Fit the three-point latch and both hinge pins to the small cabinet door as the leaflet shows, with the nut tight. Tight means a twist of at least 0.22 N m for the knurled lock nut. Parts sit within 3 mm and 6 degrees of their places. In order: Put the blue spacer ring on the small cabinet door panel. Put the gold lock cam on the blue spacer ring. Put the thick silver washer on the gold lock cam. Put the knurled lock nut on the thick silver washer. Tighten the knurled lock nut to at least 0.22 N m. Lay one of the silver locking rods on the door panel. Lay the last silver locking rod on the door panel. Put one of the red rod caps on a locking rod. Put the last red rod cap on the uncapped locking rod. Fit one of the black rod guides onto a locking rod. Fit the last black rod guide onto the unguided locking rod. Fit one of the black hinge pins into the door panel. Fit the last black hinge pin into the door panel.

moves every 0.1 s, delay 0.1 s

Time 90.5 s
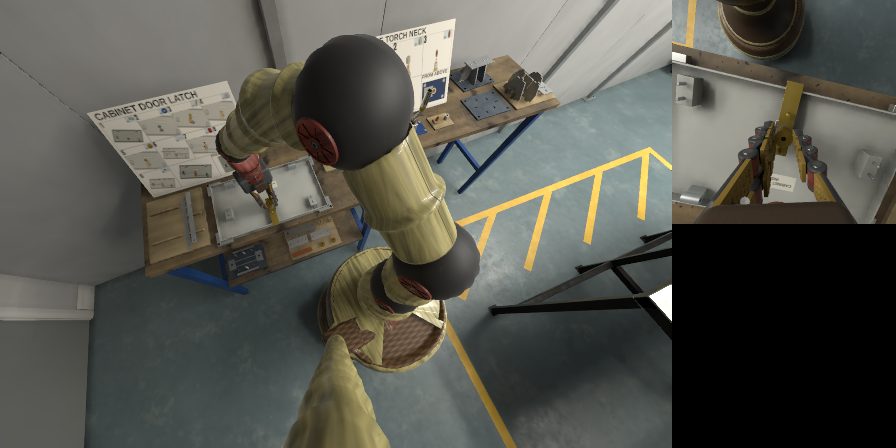C566 R440672347500600500419500441023e504537297

R500498500501544500500
R500498500501555500500
R501498500500561500500
R501498500500562501500
R501498500500562500500
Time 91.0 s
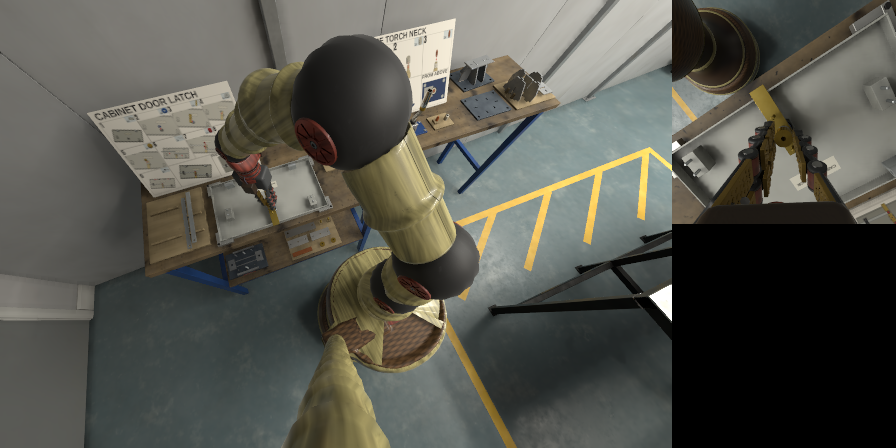C566 R439672347500600499403501525023e504538297

R501498500501558500500
R502498499500545500500
R502498499500530500500
R502498499500522500500
R502498499500520500500
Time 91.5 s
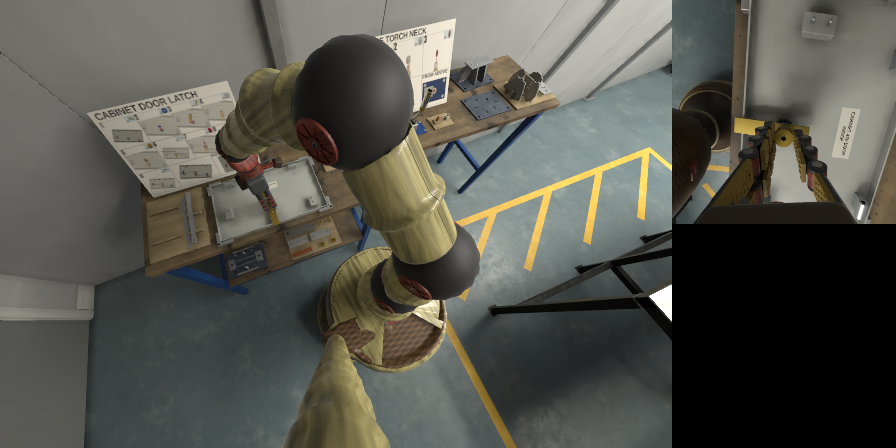C566 R439672347500600500452500587023e504537296

R502498499500520500500
R502498499500520500500
R502498499500520500500
R502498499500521500500
R502499499500521500500
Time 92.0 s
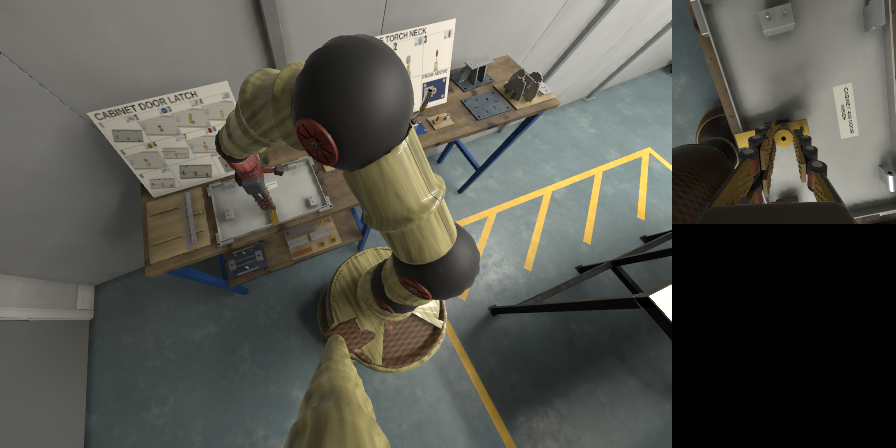C566 R439672347500600500486500599023e504537296

R502499499499520500500
R502499499499520500500
R502499499500523500500
R502499499500536500500
R502499499500551500500
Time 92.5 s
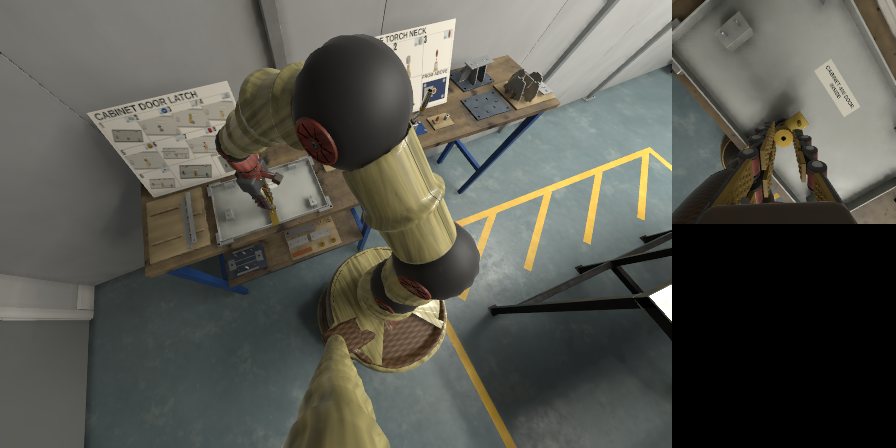C566 R439672347500600500526500596023e504538297

R502499498500559500500
R502499498500561500500
R502499498500561500500
R502499498499561500500
R502499498500561501500
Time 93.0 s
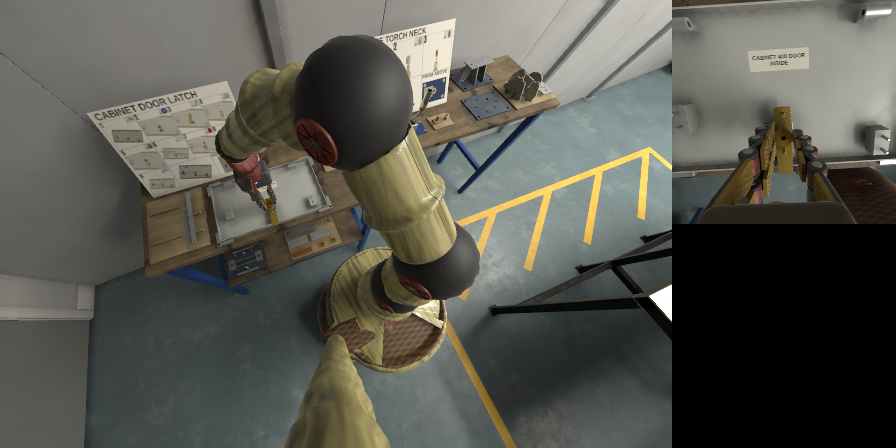C566 R439673347501600500597499525023e504538296

R501499499500562501500
R501499499500562500500
R501499499500561500500
R501499499500561500500
R502499499500561501500
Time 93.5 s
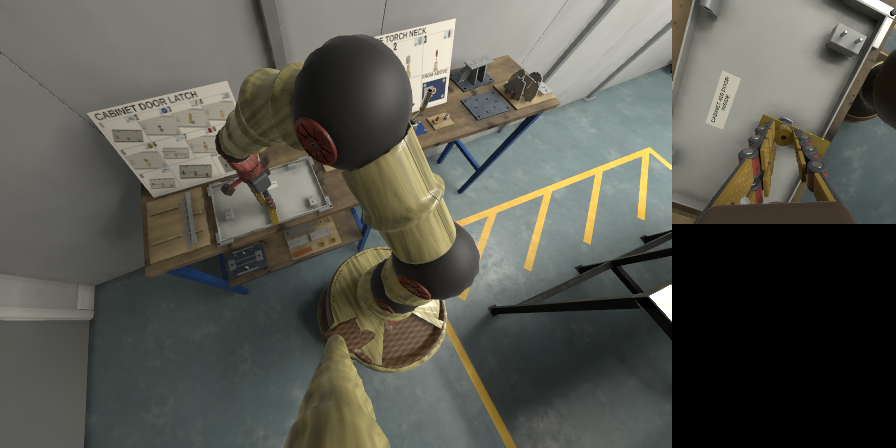C566 R440673347501600500566499425023e504538297

R502499499500561500500
R502499498501560500500
R502499498501551500500
R502499498500538500510
R502498499499521500509
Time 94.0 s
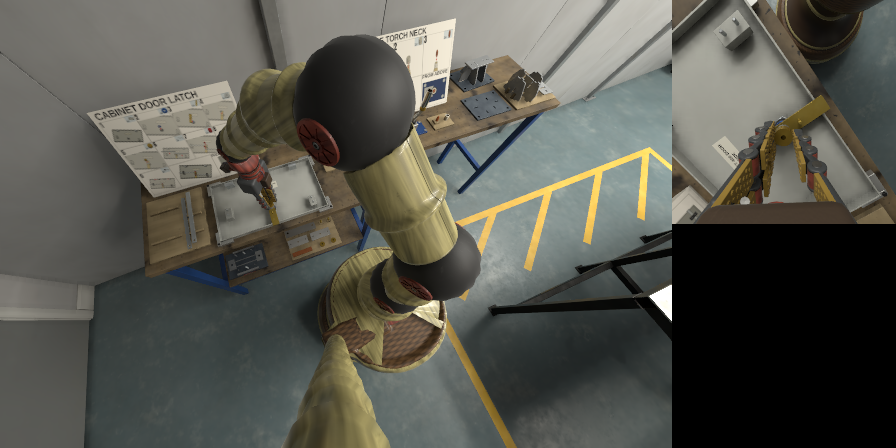C566 R440673347500600500472500404023e504537296

hold
R502498498500501500500
hold
hold
hold
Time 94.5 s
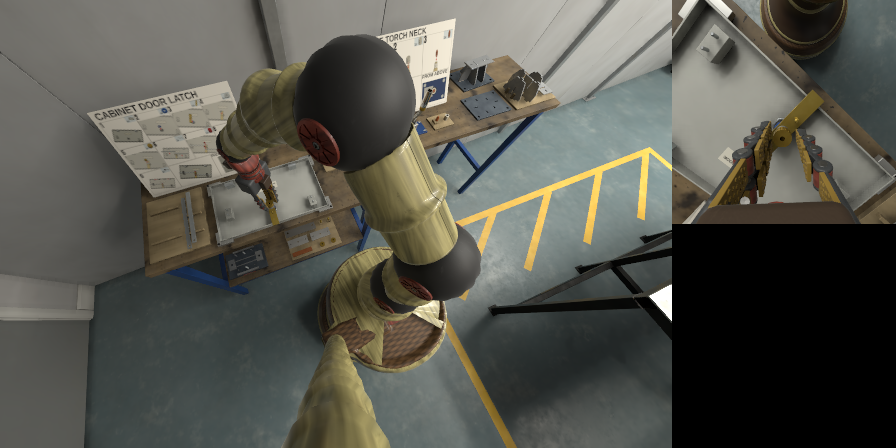C566 R440672347500600500460500408032e504537296

hold
R501499500500487500500
R502499500500473500500
R502498500500459500500
R502498500500450500500
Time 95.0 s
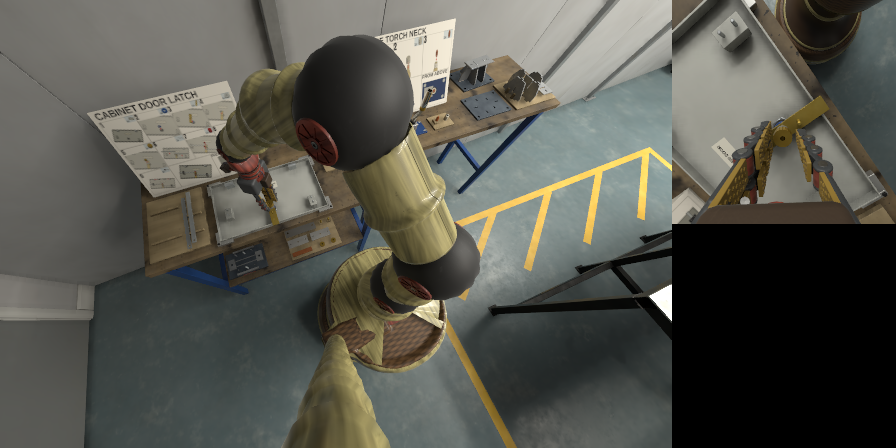C566 R440673347500600500485500401032e504538297

R501498500500444500500
R501499500500443500500
R501498500500443500500
R501498500499443500500
R501498500499443500500
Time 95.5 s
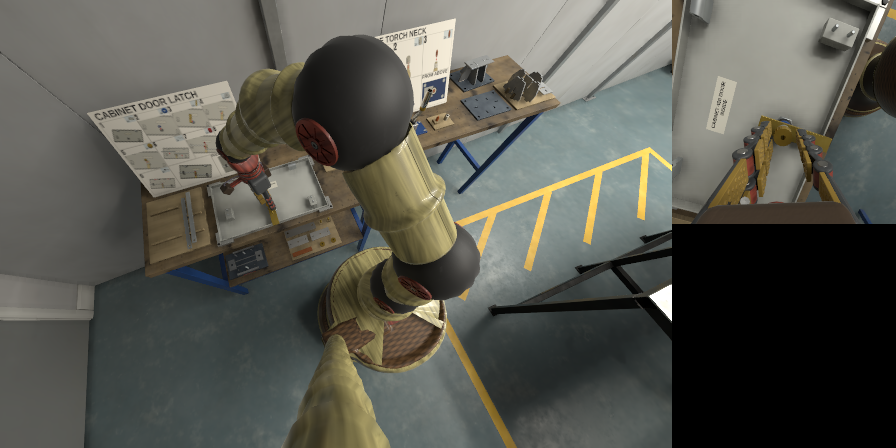C566 R440673347500600500575500434032e504537297

R501499500500444500500
R501498500500444501500
R501498500500443500500
R501498500500443500500
R501499499500443500500
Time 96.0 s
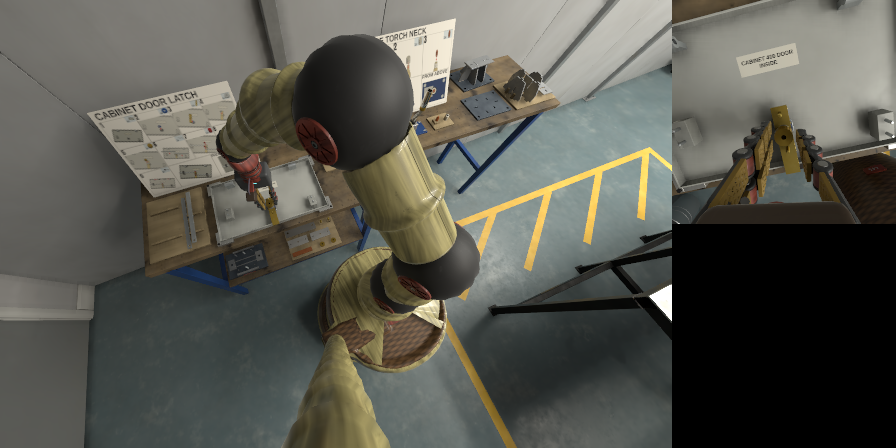C566 R439673347500600500596500529032e504538297

R501498500499443500500
R501498500499443500500
R500498500500443500500
R501499499500443500500
R501499498500443500500
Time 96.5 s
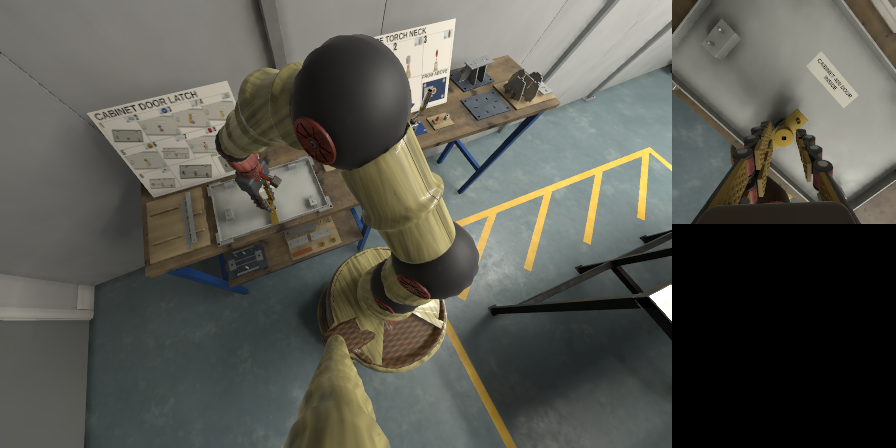C566 R439673347500600500525500597032e504538297

R501498499500444501500
R501498499500444501500
R502498499500443500500
R502499499500443500500
R501498499500443500500
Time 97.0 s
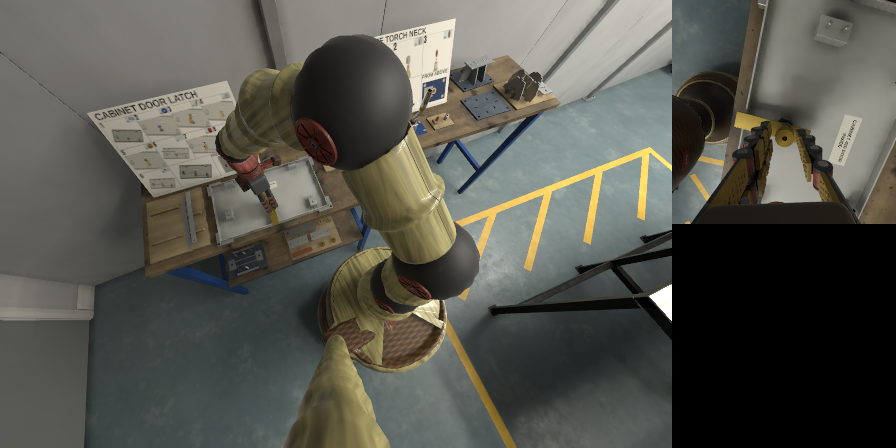C566 R439673347500600500430500572032e504538297

R501498499500443500500
R501498499500443500500
R502499500500443500500
R502499500500445500500
R502498499499454500500
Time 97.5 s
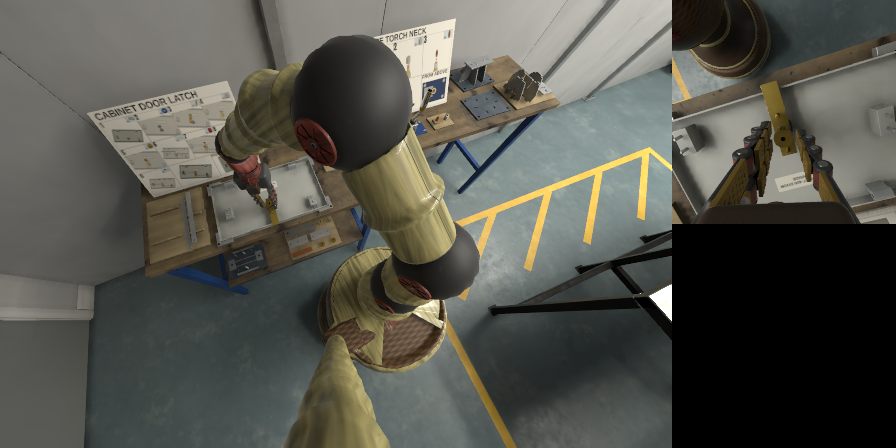C566 R439673347501600500402501478032e504538297

R502498499499465500488
R502498500500480501500
hold
hold
R501498499
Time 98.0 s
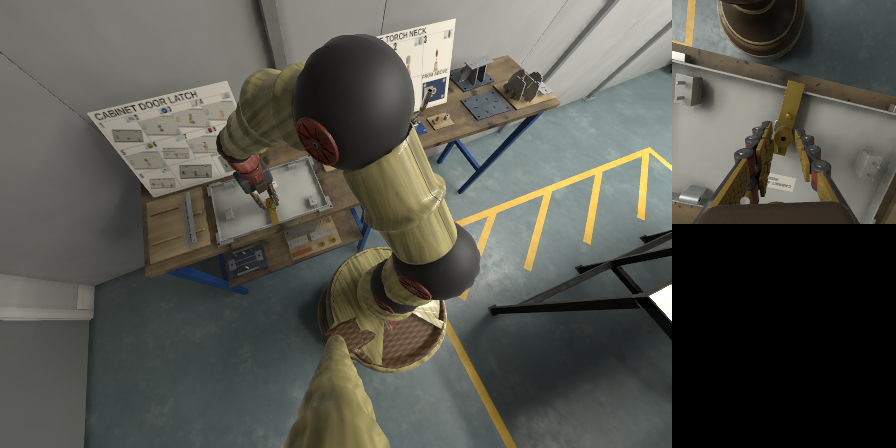C566 R440673347500600500420500439026e504537297

hold
hold
hold
R501498499500513500500
R500498499500529500500
R500499499500544500500
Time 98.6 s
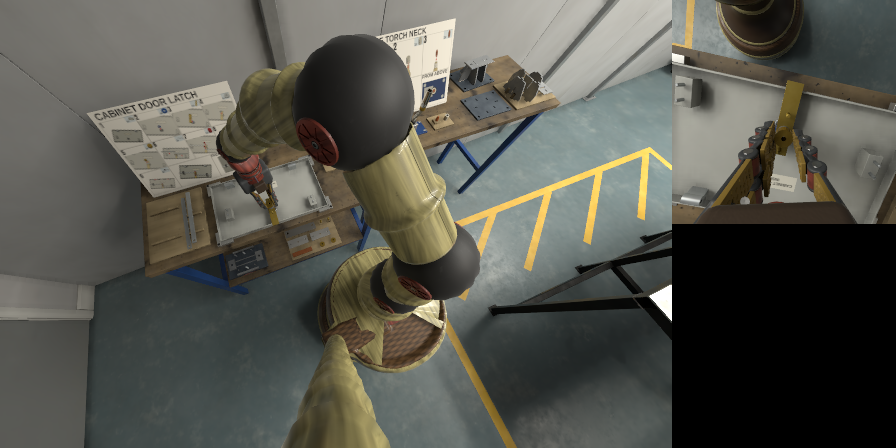C566 R440673347500600500417500445023e504537296

R500499499500555500500
R501499500500561500500
R501499500500559500500
R501499500500545500500
R501499499500530500500
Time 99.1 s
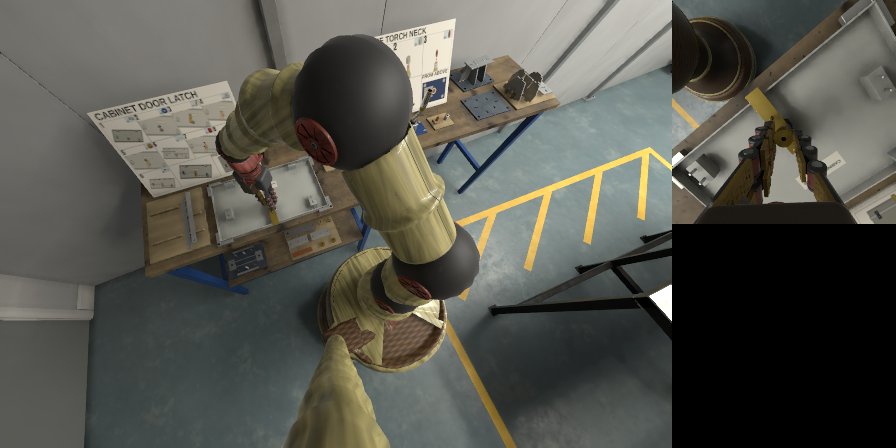C566 R439673347500600500406500534023e504538297

R502499499500522500500
R502499499500520500500
R502499499500520500500
R502499499500520500500
R502499499500520500500
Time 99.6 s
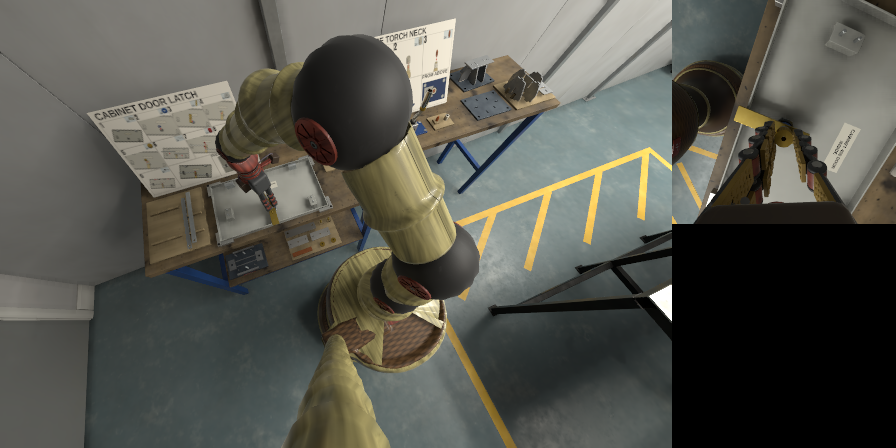C566 R439673347500600500431500572023e504537297

R501498499500500500500
hold
hold
hold
hold
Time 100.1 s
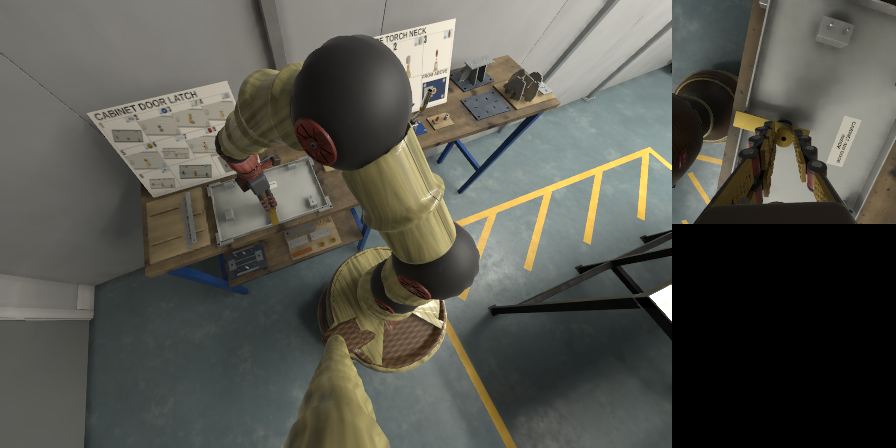C566 R439673347500600500436500577023e504538297

R501498499500499500490
R501498499500499500490
R501498499500499500490
hold
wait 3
R501498500500504501500
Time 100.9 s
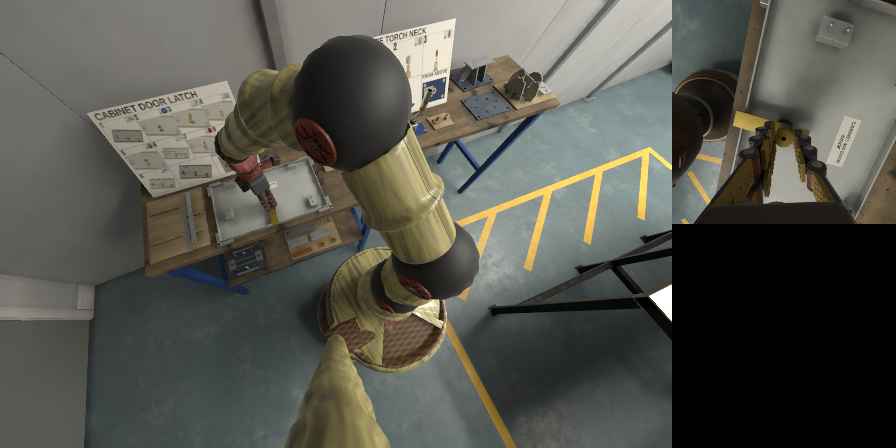C566 R439673347500600500436500577022e504538296

R501498501499510501500
R501498501499514501500
R501498501500515500500
R501498501500515500500
R501498501500516500500
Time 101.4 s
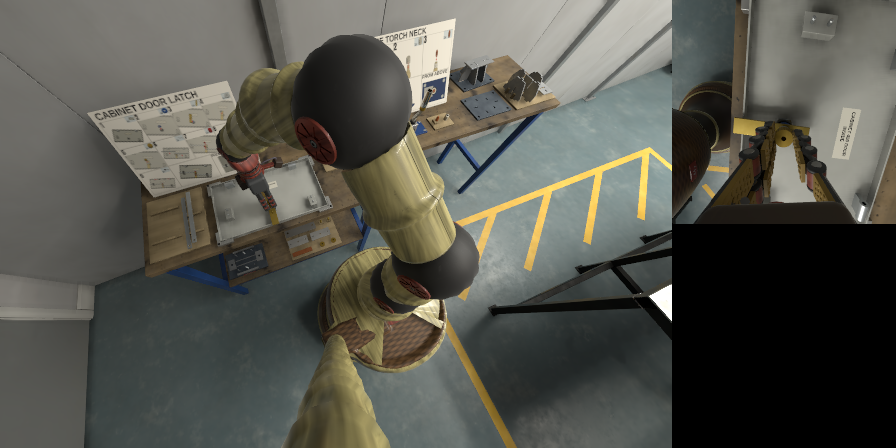C566 R439673348500600500451500587022e504538297

R501498501500516500500
R501498500500515500500
R501498500500515500500
R501498500500516500500
R501498500500516500500
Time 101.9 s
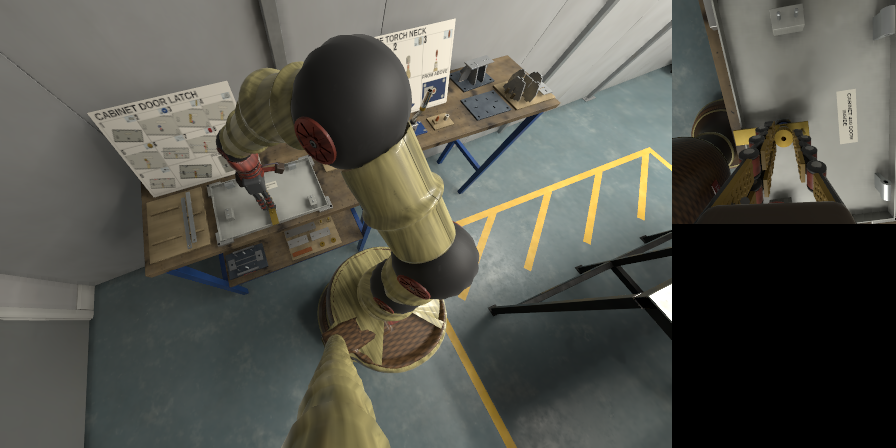C566 R439673348500600500477500597022e504538297

R501498500500516500500
R502498500500515500500
R502498500500515500500
R502498500500516500500
R502498500500516500500
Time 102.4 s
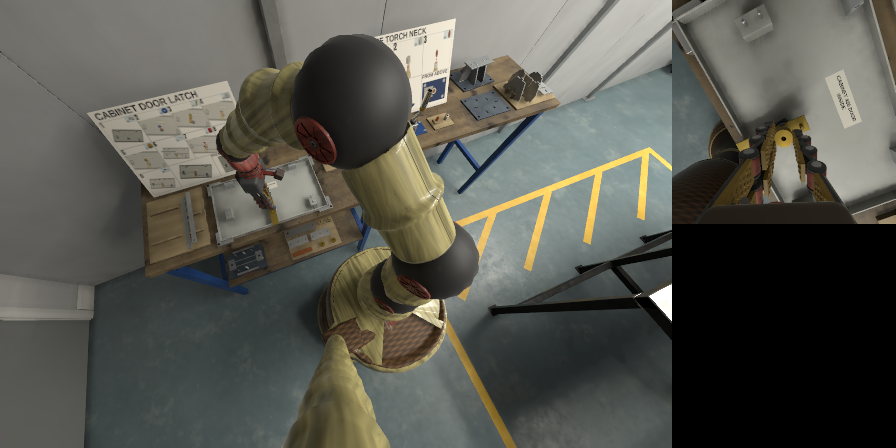C566 R439673348500600500505500600022e504538297

R502498500500516500500
R502498500500515500500
R502498500500515500500
R502498500500516500500
R502498500500516500500
